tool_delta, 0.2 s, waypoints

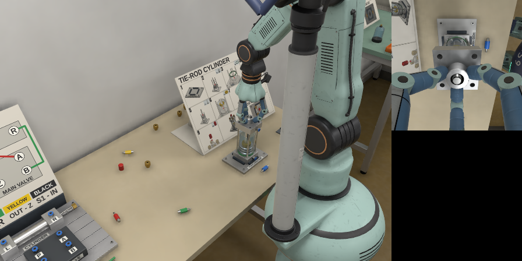R 173 732 1026, 2 100 2, 26 2 -96, 23, tips 0 -21 146, 19 11 146, -13 8 146. Base. Camera 916, 0 61 79, 100 0 0

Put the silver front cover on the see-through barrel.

R500501510501501500485t500516493i480487488m517492491
